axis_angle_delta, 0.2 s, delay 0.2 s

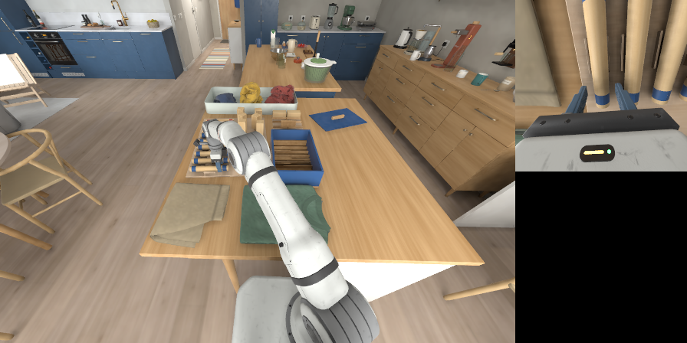R 677 380 882, 0 -1 -100, 100 9 0, 52. Base. Head 3 46. Camera 5 154 1542, 70 3 -72, 5 -100 0

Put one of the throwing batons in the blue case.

position: 0.0 0.0 -1.1; rotation: 0.57 -0.82 0.11 0.1; gripper: 0.0
base: 0.0 0.0 0.0
head: -0.1 0.0
